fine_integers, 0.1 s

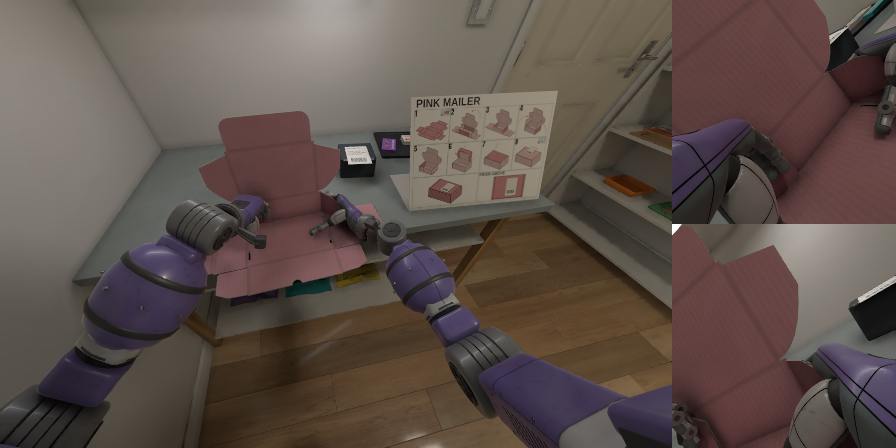R 646 -47 806, 23 93 -28, 96 -16 25, 96, tips 16 -13 123, 20 99 126, 4 107 125, -13 107 122. L 603 94 821, 27 2 -96, -92 30 -26, 59, tips 15 -9 124, 22 -84 125, 4 -84 125, -12 -85 122. Base. Head -11 46. Camera 186 -16 1230, 68 -14 -72, -20 -98 0
64639,-4721,80571,-14884,-15111,-13643,9600,1631,-1253,12291,2034,9925,12608,409,10660,12473,-1252,10677,12160,60313,9407,82079,-17249,23329,-2227,5943,1525,-919,12435,2153,-8354,12531,423,-8370,12506,-1235,-8481,12160,0,0,0,-2002,7984

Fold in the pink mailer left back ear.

64508,-4629,79728,-14691,-15359,-13872,8546,-429,-831,12107,2046,9492,12726,406,10646,12475,-1256,10666,12164,58463,12846,81980,-16905,23529,-2183,6024,1535,-908,12435,2158,-8357,12531,418,-8517,12514,-1240,-8494,12160,19,0,0,-1996,7984
